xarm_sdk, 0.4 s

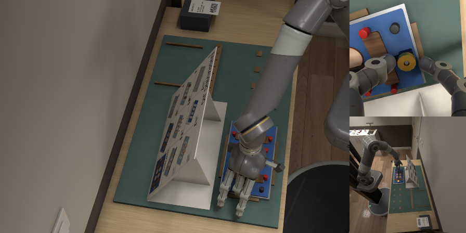R 308 384 68, 0 2 -100, 6 100 2, 33, tips 0 -30 176, 30 102 173, 0 26 177, -30 100 174. Base. Camera 36 1221 1487, 32 -53 -78, -88 -47 -4
arm.set_servo_cartesian([308.2, 383.8, 67.7, 178.6, 0.0, 176.8])
arm.set_gripper_position(183)
arm.move_thumb(0.0, -29.6, 175.6)
arm.move_index(30.3, 102.1, 173.2)
arm.move_middle(0.0, 26.5, 177.3)
arm.move_ring(-30.3, 99.9, 173.7)
base.move(0.0, 0.0, 0.0)

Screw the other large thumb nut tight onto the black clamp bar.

arm.set_servo_cartesian([307.5, 384.2, 67.6, 178.6, 0.1, 225.3])
arm.set_gripper_position(199)
arm.move_thumb(0.0, -30.6, 175.7)
arm.move_index(30.3, 123.8, 158.0)
arm.move_middle(0.0, 27.9, 177.1)
arm.move_ring(-30.3, 123.6, 158.2)
